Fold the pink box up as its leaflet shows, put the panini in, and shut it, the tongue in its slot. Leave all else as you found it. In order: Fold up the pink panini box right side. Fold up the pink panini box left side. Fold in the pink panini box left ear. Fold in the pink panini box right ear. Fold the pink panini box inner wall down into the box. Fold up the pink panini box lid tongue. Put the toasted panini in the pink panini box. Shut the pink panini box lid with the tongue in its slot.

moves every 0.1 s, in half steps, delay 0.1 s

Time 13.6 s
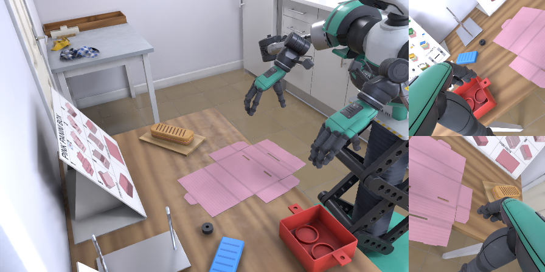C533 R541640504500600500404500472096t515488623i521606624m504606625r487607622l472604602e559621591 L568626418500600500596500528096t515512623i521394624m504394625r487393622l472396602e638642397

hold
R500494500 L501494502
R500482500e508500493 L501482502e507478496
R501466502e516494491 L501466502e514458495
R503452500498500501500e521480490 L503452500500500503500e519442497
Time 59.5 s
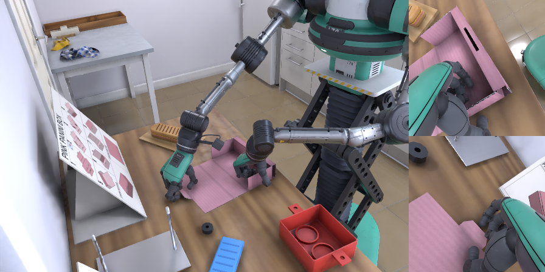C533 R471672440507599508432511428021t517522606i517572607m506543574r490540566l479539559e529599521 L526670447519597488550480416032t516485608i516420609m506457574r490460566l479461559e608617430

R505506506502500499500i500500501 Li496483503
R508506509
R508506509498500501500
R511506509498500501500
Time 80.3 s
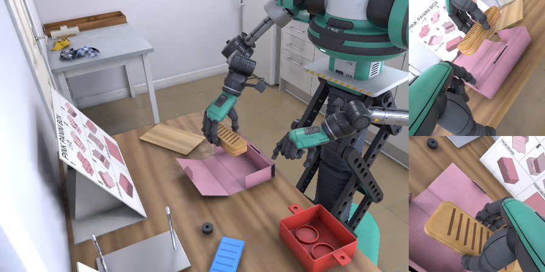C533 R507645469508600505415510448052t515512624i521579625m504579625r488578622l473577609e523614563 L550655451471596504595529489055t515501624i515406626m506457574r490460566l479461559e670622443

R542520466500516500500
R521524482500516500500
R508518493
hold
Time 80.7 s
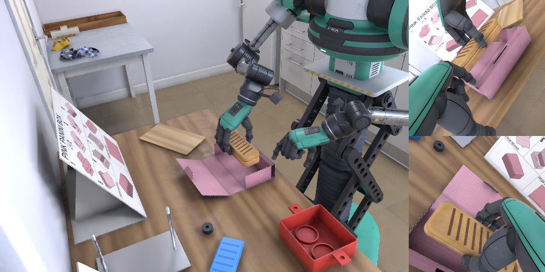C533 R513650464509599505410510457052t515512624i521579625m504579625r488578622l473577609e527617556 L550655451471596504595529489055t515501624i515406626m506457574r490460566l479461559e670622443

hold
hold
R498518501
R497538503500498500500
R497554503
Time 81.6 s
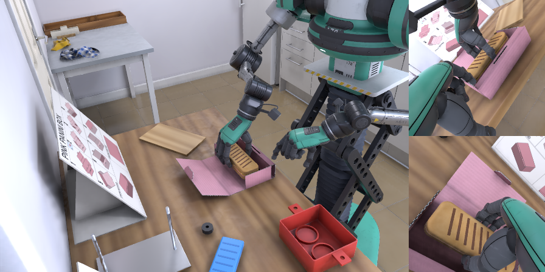C533 R513663464509599505411510456052t515512624i521579625m504579625r488578622l473577609e530620559 L550655451471596504595529489055t515501624i515406626m506457574r490460566l479461559e670622443

R503516500t500511499i500495499m500497499
Rt500504500i500498500m500499500r500499500
R500504500t500499500i500501500m500501500r500501500
Rt500499500i500501500m500501500r500502500l500502500
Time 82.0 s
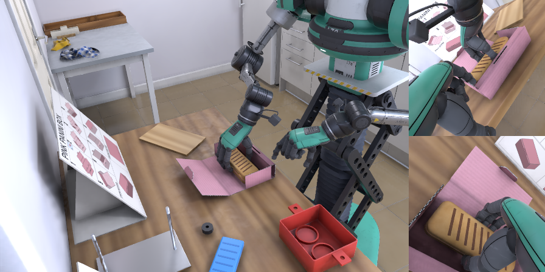C533 R513665464509600504411510456053t515511624i521579625m504579625r488578622l473577609e531620559 L550655451471596504595529489055t515501624i515406626m506457574r490460566l479461559e670622443

Rt500498500i500502500m500502500r500503500l500503500
Rt500498500i500503500m500503500r500503500l500504500
Rt500497500i500503500m500504500r500503500l500503500
Rt500499500i500503500r500504500l500504500
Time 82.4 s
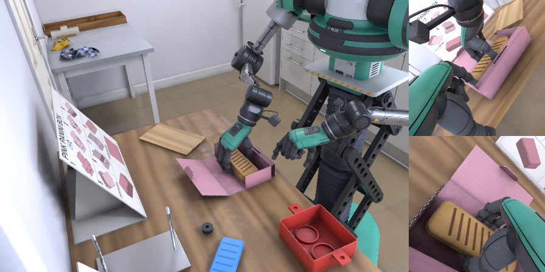C533 R513666464509600505411510456058t515508624i521582625m504582625r488581622l473581609e531620559 L550655451471596504595529489055t515501624i515406626m506457574r490460566l479461559e670622443

R500496500i500503500m500503500r500504500l500506500
R499484498i500503500r500504500l500503500
R493466498m500502500l500503500e486488496
R490450501500498497500
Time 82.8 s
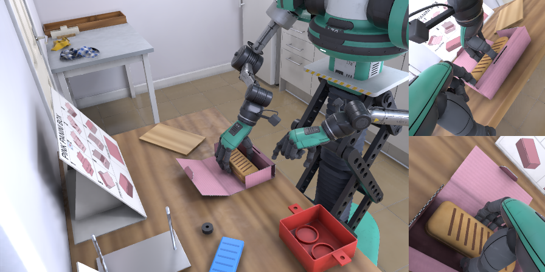C533 R512663464509599505411510456063t515508624i521586625m504585625r487586622l473586610e530619559 L550655451471596504595529489055t515501624i515406626m506457574r490460566l479461559e670622443

R484438506500496497500l500502500
R468430506503494497500
R448426501503494497500t500498500i500502500m500502500r500502500l500502499
R427440489t500497500i500503500m500503500r500503500l500502499
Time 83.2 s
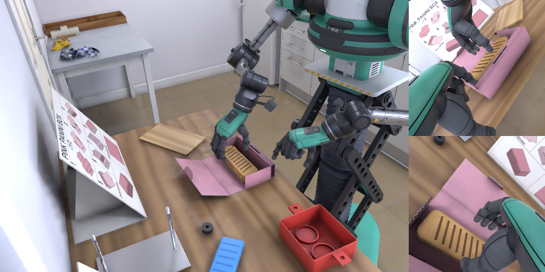C533 R508651465510599506413512453063t515508624i521586625m504586625r487586622l473589609e525615558 L550655451471596504595529489055t515501624i515406626m506457574r490460566l479461559e670622443

R412460481500496497500t500498500i500502500m500502500r500502500
R405478474500494497500t500497500i500503500m500503500r500503500l499505498
R403488474502494499500 L497500500499500498500
R404506475502496499500t500495500i500504500m500504500r500504500l499507498e481466463 L477498504499500493500
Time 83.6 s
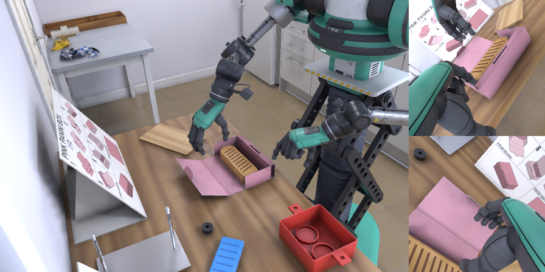C533 R490644461512599507415514450070t515505624i521589625m504589625r487590622l473588609e520608551 L550655451471596504595529489055t515501624i515406626m506457574r490460566l479461559e670623443

R412524481502496499500t500498500i500502500m500502500r500502500l499505498 L456498507498500486500
R441548493500496500500t500496500i500504500m500504500r500504500l499506498 L441496509497498481500
R471562507500494500500 L440496510497498481500
R492560512500494500500i500502500r500502500 L442496513499500480500
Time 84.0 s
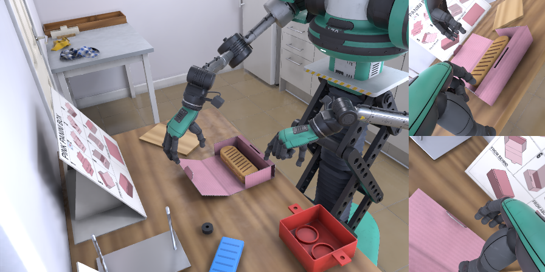C533 R475651458514599509417517447079t515500624i521594625m504594625r487595622l472594607e519605547 L540655453483598502598517489055t515501624i515406626m506457574r490460566l479461559e654629443

R499544511502496499500 L450496512497500481500
R501524504500498500500 L467496508498500489500
hold
hold
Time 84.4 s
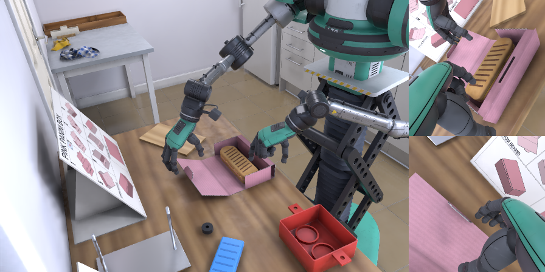C533 R475658459514599510418517445080t515499624i521594625m504594625r487595622l472595607e520607548 L533654454492600501599508489055t515501624i515406626m506457574r490460566l479461559e641631443

hold
hold
R504512510502500496500t500502500i500498500m500498500r500498500l500499501 L498516501
R506522516505500493500t501507501i500497500r500494500l500495502 L496530501
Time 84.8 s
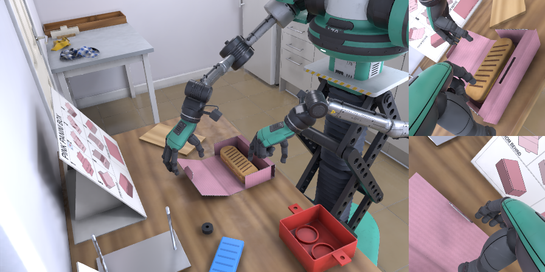C533 R475658459514599510418517445080t515499624i521594625m504594625r487595622l472595607e520607548 L533654454491600501599509489055t515501624i515406626m506457574r490460566l479461559e642631443

R512518516506502492500t500503500i500498500r500498500l500499501 L496530501
R518500508505504490500t500507500i500494500m500493500r500494500l500496501 L498518501
R522476507503506492500t500510500i500489500m500488500r500491500l501495501 L500510500
R525460507503508495500t500511500i500488500m500488500r500488500l500493501 L502508499
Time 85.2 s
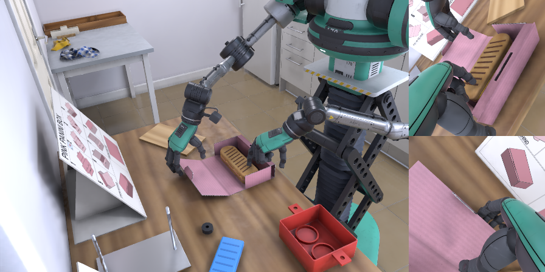C533 R478660462521597513418524448068t515506624i521589625m504589625r487589622l473589609e520608548 L532660454491600501599509489055t515501624i515406626m506457574r490460566l479461559e642631444

R526458509502510499500t500510500i500502500m500488500r500488500l500492499
R528470510500510500500t500509500m500488500r500488500l499498499 L501504502
R528484510500510503500t500509500m500488500r500488500l499508498 Li500501500
R526492509498510507500t500509500m500489500r500489500
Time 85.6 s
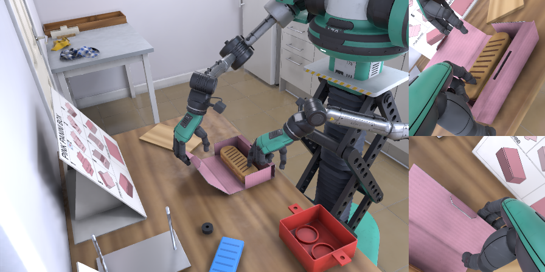C533 R483652464522597512415525453047t515518625i521588625m504573626r487574622l473581610e520609552 L533660454491600501599509489055t515501624i515405625m506457574r490460566l479461559e643631444

R519500507495508512500t500510500m500497500r500488500 Li501501500
R514504507492506515500t500511500m500503500r500502500 Li501501500
R508504503494502511500t500504499i500496500m500497499r500506500
R504502502497500505500t501514495i500488500m500491498r500505499l501499500e499500511
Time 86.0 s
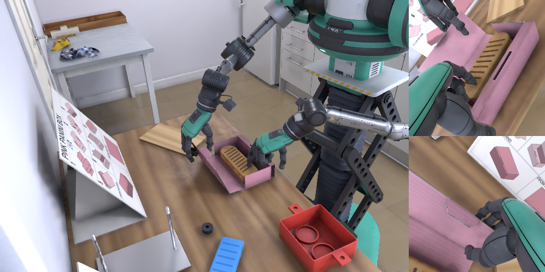C533 R487652465514599507411515457034t515530625i521589625m504569626r487567622l472591609e522612556 L532660454490600501599510489055t515501624i515405625m506457574r490460566l479461559e643631444

Rt503525488i499480498m500486496r500498499e495496504
Rt503527487i499482498m501488496r501495499l500498501
Rt502517492l500498501 Li500502500
Rt502511495i500494499m501492497
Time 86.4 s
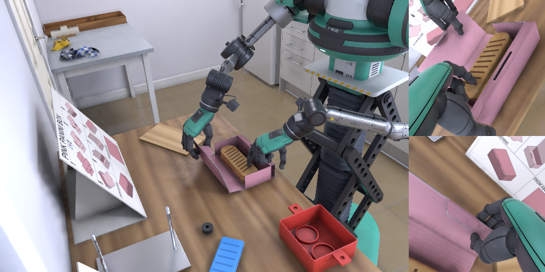C533 R487653466512599506411514457000t517550616i520568624m504561624r488566621l472588609e521611557 L532660454490600501599510489055t515501624i515406625m506457574r490460566l479461559e643632444

Rm500490496r500502500l500499500
Rt502514493i500493498m500484495r500497499l500501500 Li501501501
Rt502514493i500494498m500483495
Rt502515492i500494498m501482494
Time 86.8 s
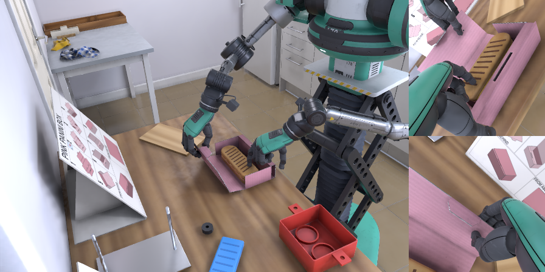C533 R487653466512599506411514457000t517551617i520563623m503561625r488565620l473586610e521611557 L532660455490600501599510489055t515501624i515406625m506457574r490460566l479461559e643632444

Rt502517491m502482493r500498500
Rt503518491i500495499m502482493
Rt503518490m501481492r500498500
Rt502519490i500493498m500480491 Li500499500
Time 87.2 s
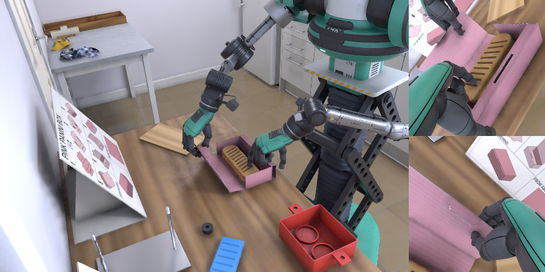C533 R487653466512599506411514456000t517551619i520563623m505560627r488563620l473588610e521611557 L532660455490600501599510489054t515501624i515407626m506457574r490460566l479461559e643632444

Rt502519489m500479490r500498500
Rt503520489i500493498r500498500
hold
R504498499
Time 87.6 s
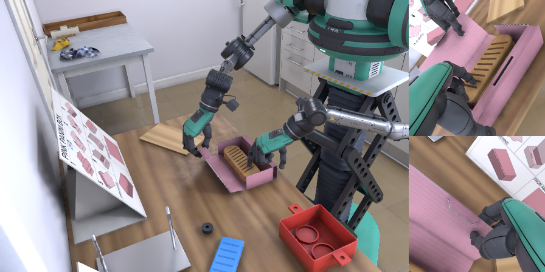C533 R487653466512599506411514456000t519550619i522562623m510559627r488562621l473588610e521611557 L532660455490600501599510489055t515501624i515406626m506457574r490460566l479461559e643632444

R513488502497502508500t500521487m495478489r500497499 L502506499
R522474507492502518500 L502510499
R533468514490500522500
R539466517490500522500
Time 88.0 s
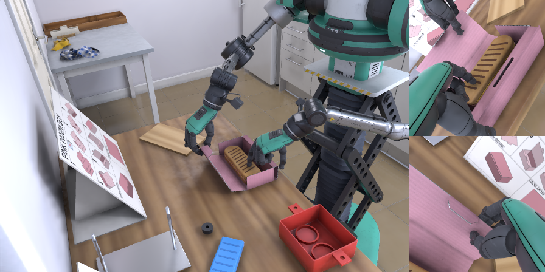C533 R489649466504600502410505456000t518551619i521562623m506559627r488561621l473588610e522612562 L532660454490599501599510489055t515501624i515406626m506457574r490460566l479461559e643631444

R543472518492502521500 Li500500499
R546478519492502521500t501522487i500493498m499477488r500498500
R550484520493500519500
R546488519493500517500 Li500501500
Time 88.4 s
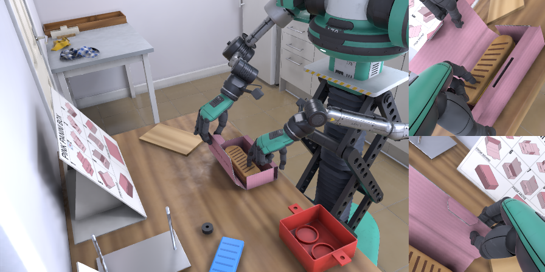C533 R498644470488599495411487457000t518550620i521562623m505559627r488561621l473588610e524615569 L532660454490599501599510489055t515501624i515405625m506457574r490460566l479461559e643632444

R529494512495502510500 Li500501501
R511498504t502524486i499492497m501477488 L500508500
R502500499
Li501501501
